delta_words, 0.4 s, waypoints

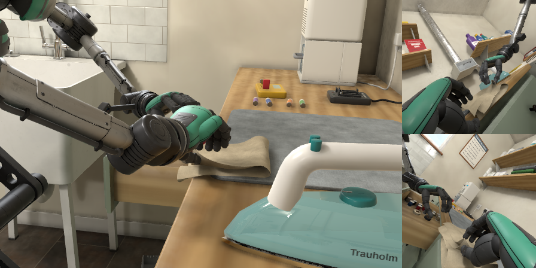R 5 260 711, 29 75 60, 32 -66 68, 12, tips 15 34 124, 21 60 126, 4 62 126, -13 62 122, -29 64 110. L -30 282 872, 49 54 -68, -32 84 44, 38, tips 15 -20 124, 21 -73 125, 4 -73 125, -12 -74 122, -28 -75 109. Camera 471, 1 31 95, 100 -3 0

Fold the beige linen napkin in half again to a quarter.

R right 1 up 7 away 3 open 14t500492500i500507499m500505500r500506500l501506499 L right 0 open 1t500500500i500500500r500500500l500500500
